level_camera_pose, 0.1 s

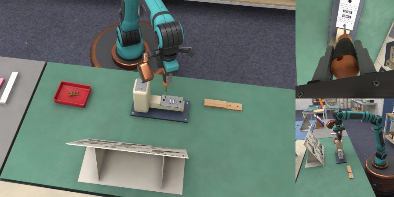R 57 1040 796, 0 100 0, 28 0 -96, 33. Camera 1295, -2 83 55, 100 2 0
R514760449500600500528500404033

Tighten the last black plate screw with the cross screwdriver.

R516760449500600500577500437001
